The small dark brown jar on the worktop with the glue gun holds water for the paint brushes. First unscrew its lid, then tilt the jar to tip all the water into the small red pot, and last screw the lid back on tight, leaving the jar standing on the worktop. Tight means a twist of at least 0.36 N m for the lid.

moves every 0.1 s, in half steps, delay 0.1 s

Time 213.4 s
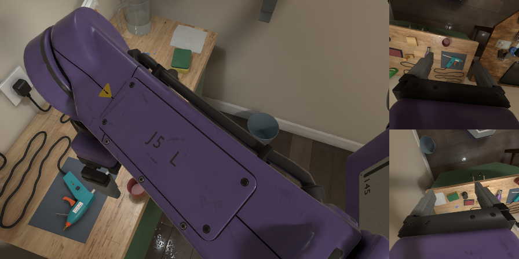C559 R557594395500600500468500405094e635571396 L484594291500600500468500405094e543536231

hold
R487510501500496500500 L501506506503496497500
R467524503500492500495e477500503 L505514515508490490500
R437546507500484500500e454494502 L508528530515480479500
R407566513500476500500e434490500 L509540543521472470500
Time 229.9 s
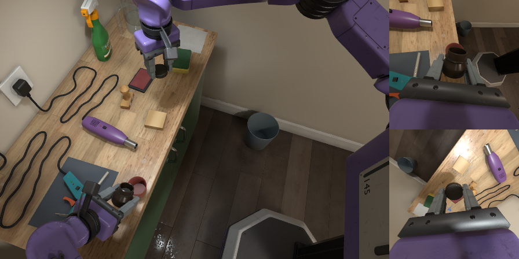C559 R491628371500600500417500444040e575568375 L473663297540569560583500444049e514601214

L494506490450500534500
L494502490452500533500e502440527
L496500491452500533500
L495498493450500532500
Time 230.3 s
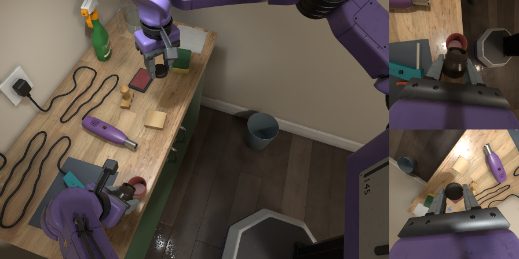C559 R491628371500600500417500444040e575568375 L472665296523591535583500445049e513588218

L497494495450500534500
L498492498450500532500
L502488500450500532500
L503486503450500532500
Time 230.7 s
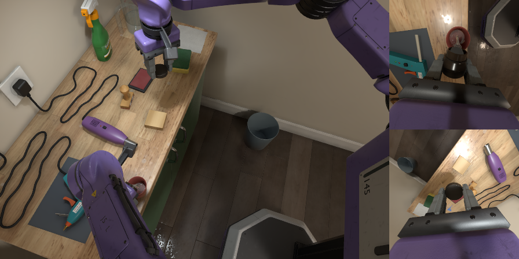C559 R491628371500600500417500444040e575568374 L472664295503600504583500445049e516579228

L505484507450500532500e541486587
L505482507450500532500e541504587
L507482508450500532500e542518581
L505482507454502531500e539526574
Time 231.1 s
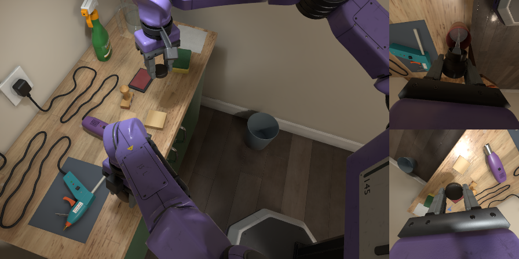C559 R491628371500600500417500444040e575568374 L472661296483595473583500445049e523575244

L505486505462502527500
L505490505471500518500
hold
L502500500495500503500
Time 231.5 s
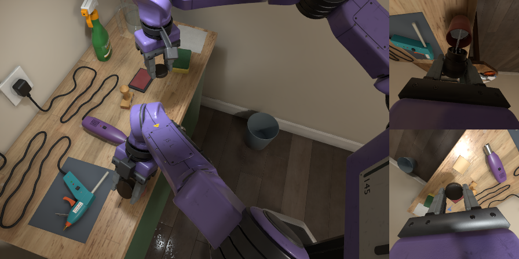C559 R491628371500600500417500444040e575568375 L473659297469583453583500445049e530580255

hold
hold
hold
hold
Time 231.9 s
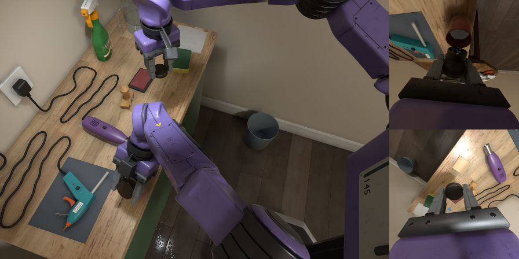C559 R491628371500600500417500444040e575568375 L473659296468582452583500445049e530581257

hold
hold
hold
hold
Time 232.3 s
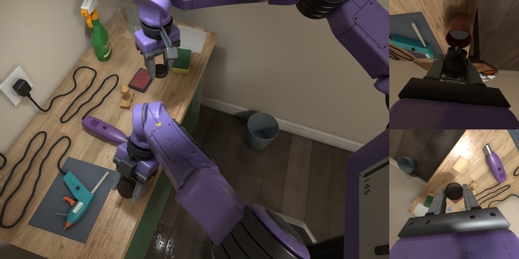C559 R491628371500600500417500444040e575568375 L473659297468582452583500445049e530581257

hold
hold
hold
hold
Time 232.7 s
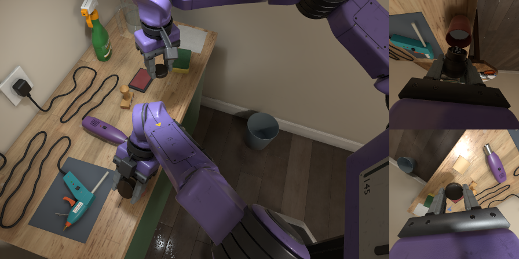C559 R491628371500600500417500444040e575568375 L473659297468582452583500445049e530581257

hold
hold
hold
hold
